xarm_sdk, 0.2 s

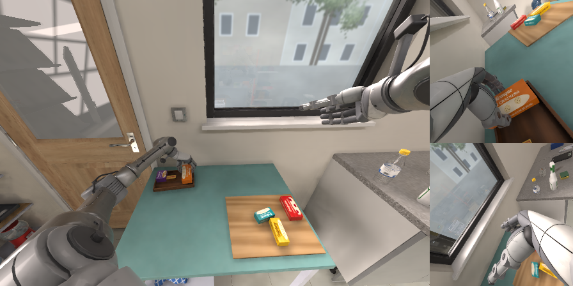R 610 -1 564, 36 82 -44, 78 -52 -34, 104, tips 9 -10 133, 25 112 135, 7 113 135, -11 113 131. L 633 543 69, 5 1 -100, -64 77 -2, 54, tips 13 -15 134, 26 -85 136, 7 -85 135, -12 -47 60. Base. Camera 134 47 692, 74 43 -52, 50 -87 0
right.set_servo_cartesian([609.6, -0.9, 564.2, -142.2, -56.5, 23.3])
right.set_gripper_position(850)
right.move_thumb(8.8, -9.9, 133.1)
right.move_index(24.9, 112.2, 134.9)
right.move_middle(6.5, 112.7, 135.3)
right.move_ring(-11.4, 113.1, 131.4)
left.set_servo_cartesian([633.5, 542.5, 69.1, -178.6, 2.8, -140.4])
left.set_gripper_position(439)
left.move_thumb(12.8, -15.3, 134.1)
left.move_index(25.9, -84.9, 135.7)
left.move_middle(7.3, -85.2, 135.4)
left.move_ring(-11.5, -47.1, 59.9)
base.move(0.0, 0.0, 0.0)

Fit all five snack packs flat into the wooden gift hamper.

right.set_servo_cartesian([609.4, -1.1, 564.3, -142.1, -56.6, 23.2])
left.set_servo_cartesian([633.0, 540.5, 69.4, -178.6, 2.8, -140.4])
left.set_gripper_position(315)
left.move_thumb(13.8, -28.3, 132.4)
left.move_index(25.6, -78.0, 134.3)
left.move_middle(6.1, -79.1, 134.5)
left.move_ring(-11.1, -46.4, 60.0)
base.move(0.0, 0.1, 0.0)
